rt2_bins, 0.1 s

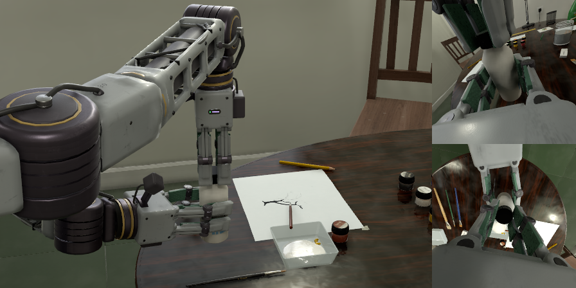R 604 182 194, -1 0 -100, 11 99 0, 30. L 600 182 120, 94 30 -18, 30 -95 0, 46. Camera 448 -745 695, 15 89 -44, 98 -18 -2

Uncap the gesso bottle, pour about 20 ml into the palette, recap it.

0 128 128 129 128 128 97 214 128 128 128 127 127 134 174
